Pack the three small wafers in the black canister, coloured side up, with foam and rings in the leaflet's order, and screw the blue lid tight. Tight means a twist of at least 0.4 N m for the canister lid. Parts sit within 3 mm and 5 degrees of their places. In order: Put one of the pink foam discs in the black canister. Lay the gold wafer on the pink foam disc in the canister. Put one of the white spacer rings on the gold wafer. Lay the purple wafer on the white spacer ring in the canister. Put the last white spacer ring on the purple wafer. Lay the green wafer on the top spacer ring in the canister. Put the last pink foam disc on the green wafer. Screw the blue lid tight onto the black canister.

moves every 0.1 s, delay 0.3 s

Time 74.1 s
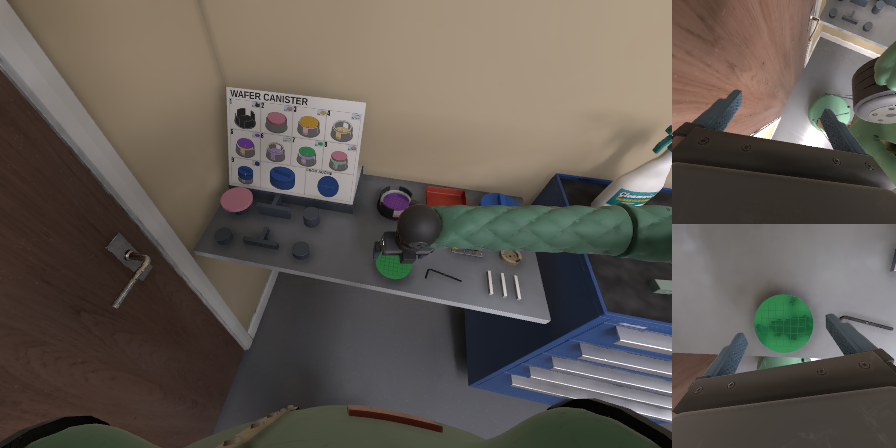C552 R546671358500597523600500500110e664593315 L389514216480586546598522501110e451428295 E498552

R498513498495500500500
R499508499
hold
hold
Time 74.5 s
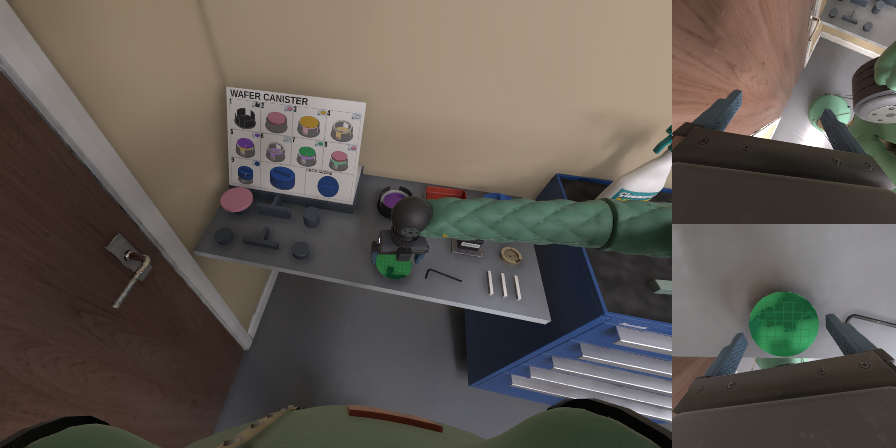C552 R546679358500600507600500500110e662595317 L389514215480586546598522501110e451428295 E498552

R499498499500500500486
hold
hold
hold
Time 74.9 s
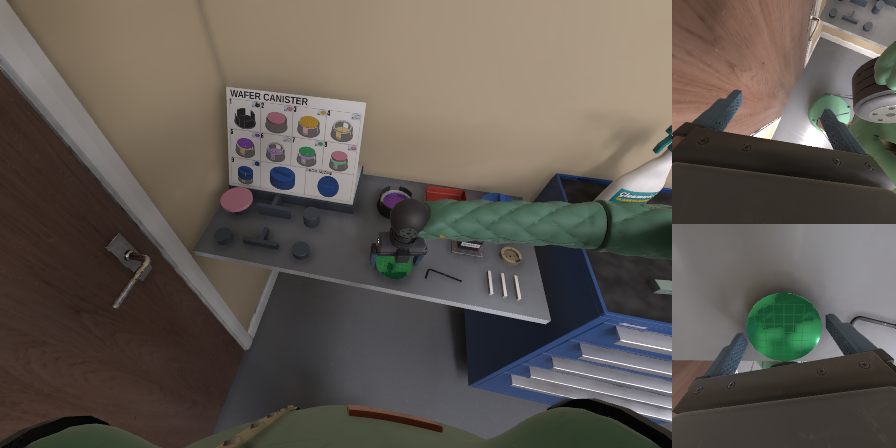C552 R545680358500600507600500500110e662595317 L389514215480586546598522501110e451428295 E498552

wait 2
R499488499503500500500e501493503
R499476499506500500500
R500462500510500500500
R500456502514500500500
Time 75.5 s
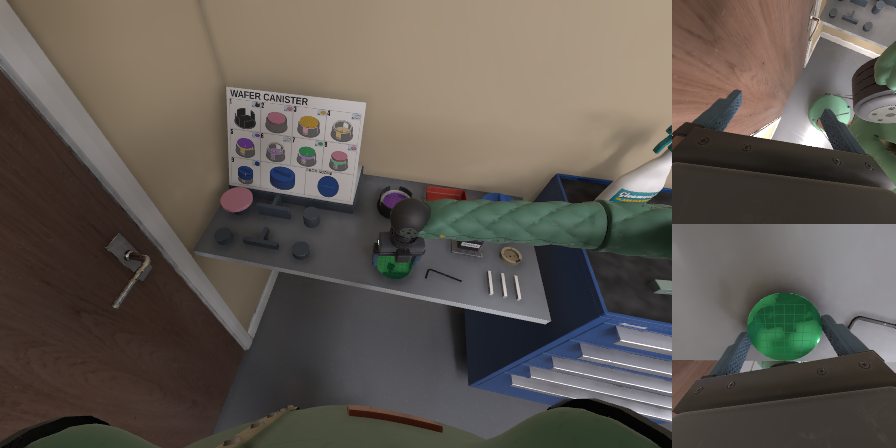C552 R546679358500600507600500500099e662594318 L389514215480586546598522501110e451428295 E498552

R501456515517500501500
R502465530516500502500
R504476544514500503500
R505487551511500503500
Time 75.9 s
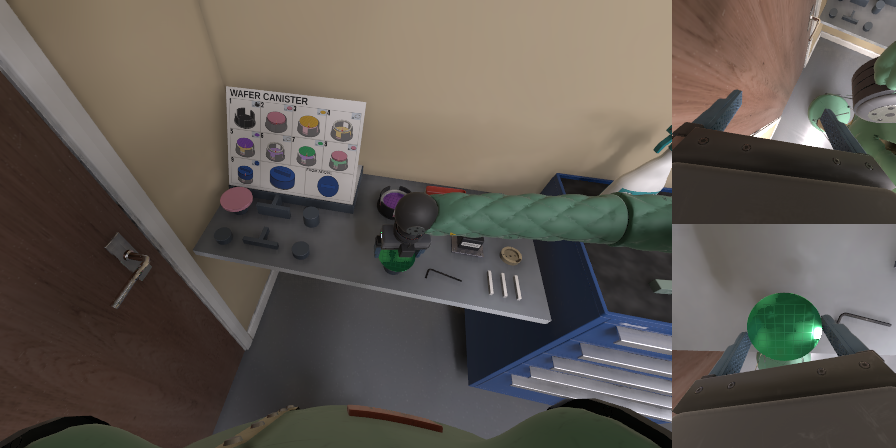C552 R546664359499597523600501500099e666588316 L389513215480586546598522501110e451428295 E498552

R507493555507500501500
R507496553504499500500
R507498551500500499500
R507499550496500499500e486493519
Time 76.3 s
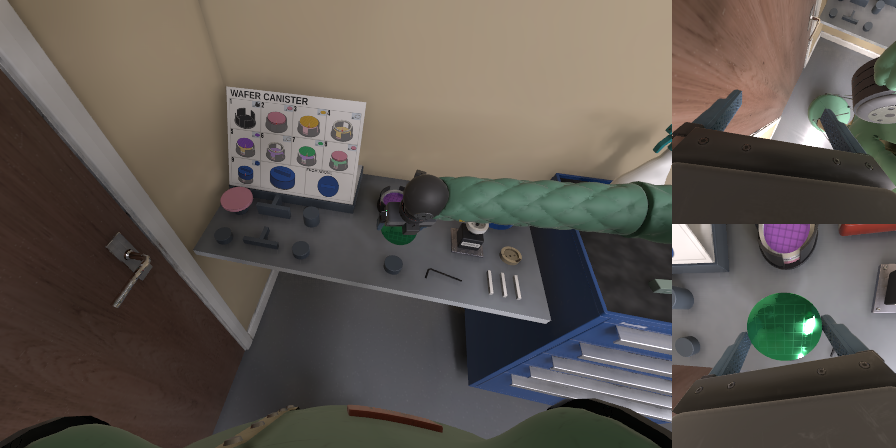C552 R548655378496592540600504500099e667585317 L389513216480586546598522501110e451428296 E498552

R507502545490500498500e482491524
R507505540486500498500
R504507532483500498500
R504508526483500498500
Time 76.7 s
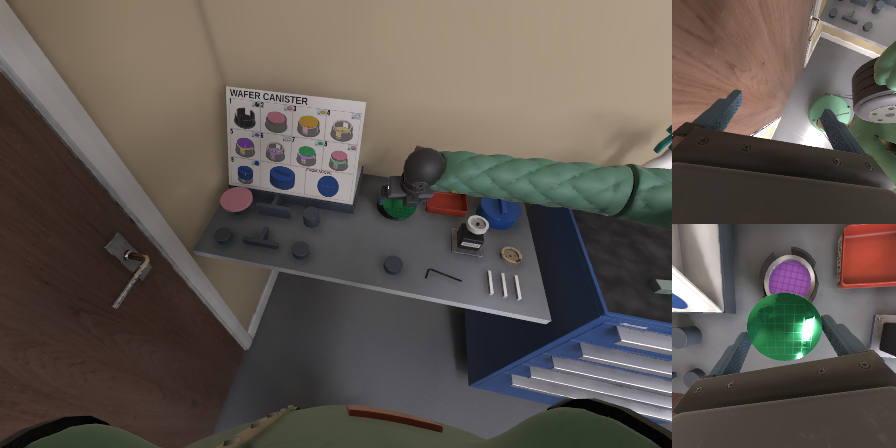C552 R552656399497593537600503500099e662582323 L389513215480586546598522501110e451428295 E498552

R503514519485500498500
R502520513489500499500
R501522506
R501519501498500500500
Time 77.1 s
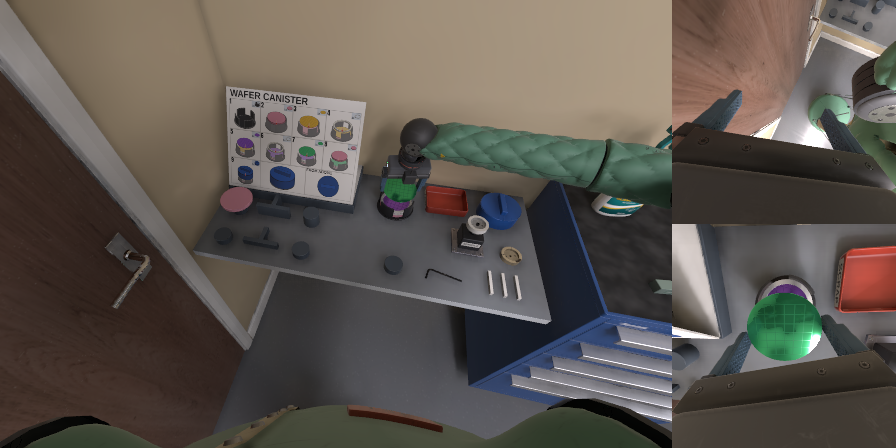C552 R554660412499599515600501500099e654581332 L389513215480586546598522501110e451428294 E498552

R499510498
hold
hold
hold
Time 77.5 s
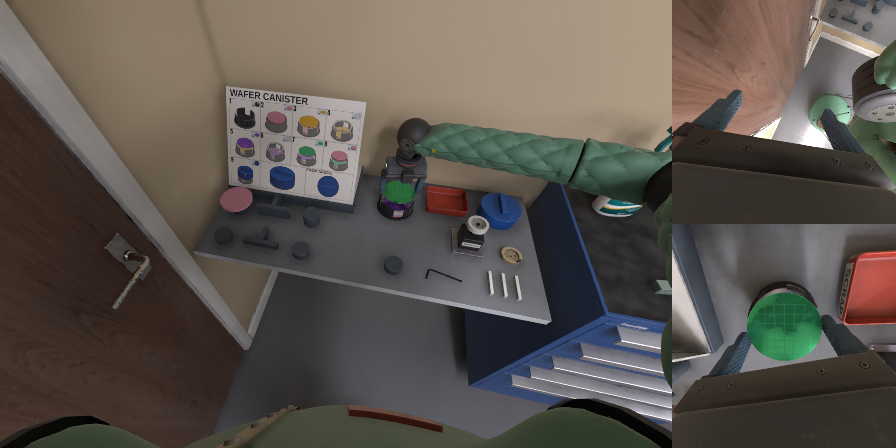C552 R555669415499600506600501500099e651585333 L389513215480586546598522501110e451427294 E498552

R499501500
R499504500
R499507499
R499507498
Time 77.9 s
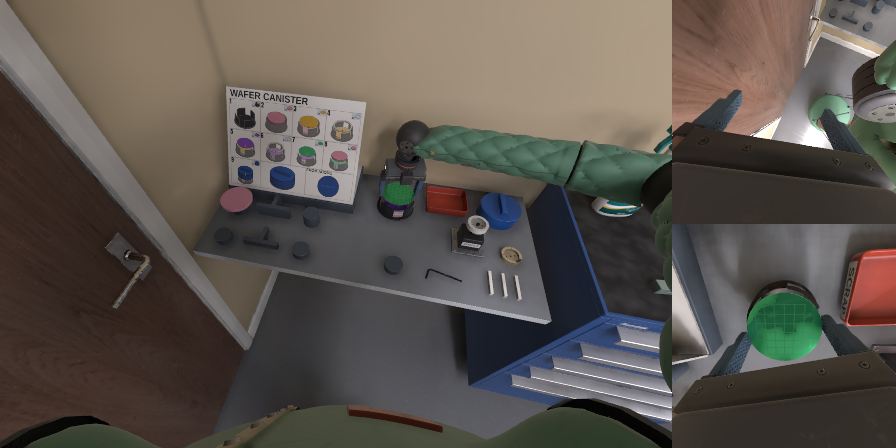C552 R555669415499600507600501500099e650585334 L389513215480586546598522501110e451427294 E498552

R499508498
R500508499
R500510499
R499511499
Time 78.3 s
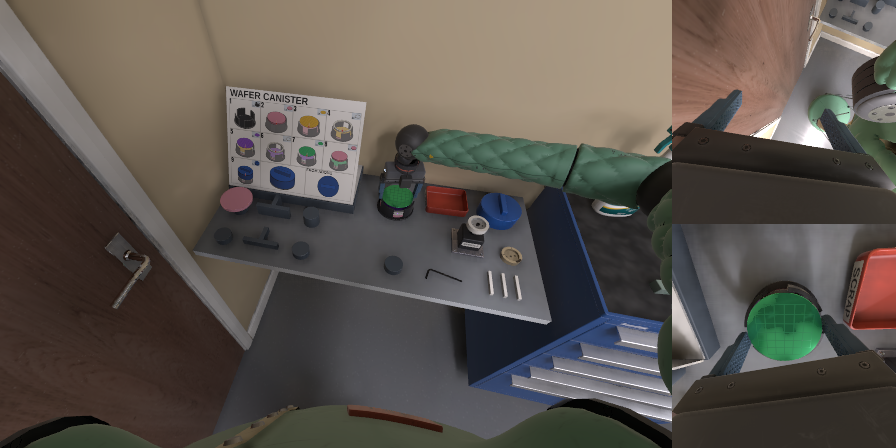C552 R555673415499600507600501500099e650586334 L389513215480586546598522501110e451427294 E498552

R499507499
hold
R499500499501500500500
hold
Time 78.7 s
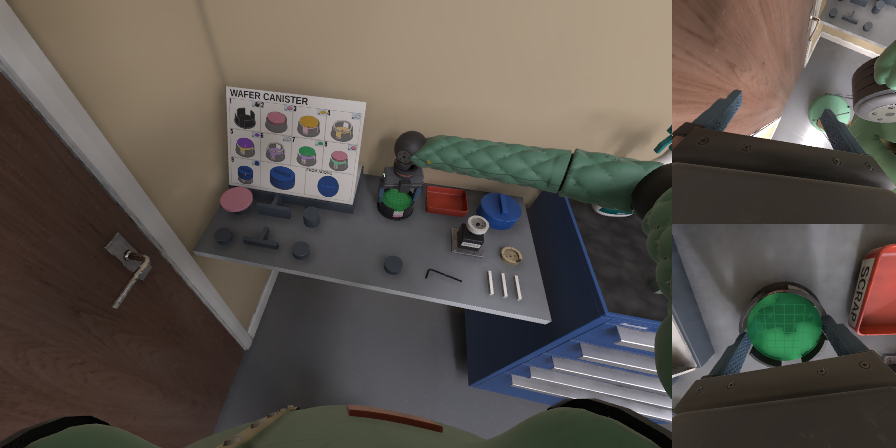C552 R555677415500600507600500500099e649588334 L389513215480586546598522501110e451427294 E498552

hold
R500500499500500500511
hold
hold
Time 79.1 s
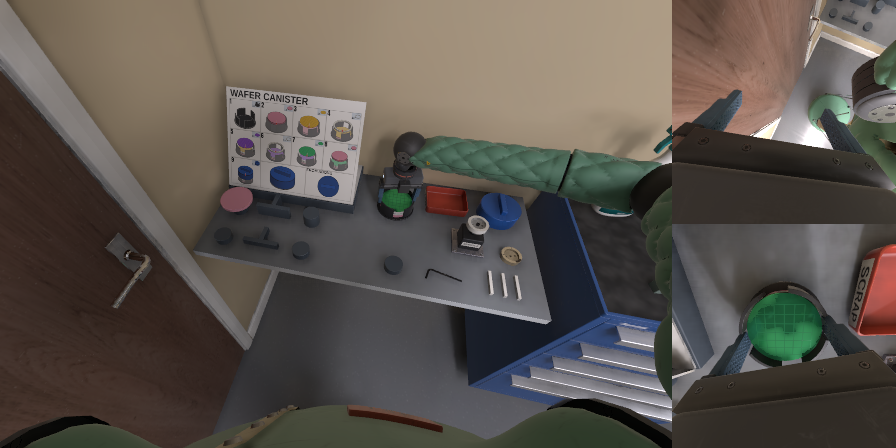C552 R555677415500600507600500500099e649588334 L389513215480586546598522501110e451428294 E498552

hold
R499496499
R499485499
R498472498
R494459496502500501500
